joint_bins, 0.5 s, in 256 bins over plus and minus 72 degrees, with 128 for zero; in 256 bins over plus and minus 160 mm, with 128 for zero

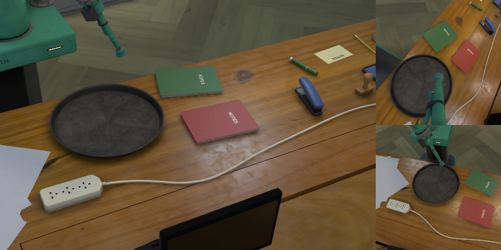R joints -13 -1 18 107 12 60 29, 491 216 242, 4 38 -92, 74 61 29, 40. Torso joints 530. Camera 1750 -346 1148, -64 41 -65, 51 86 4

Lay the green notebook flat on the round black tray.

119 129 147 131 185 110 85 255 128
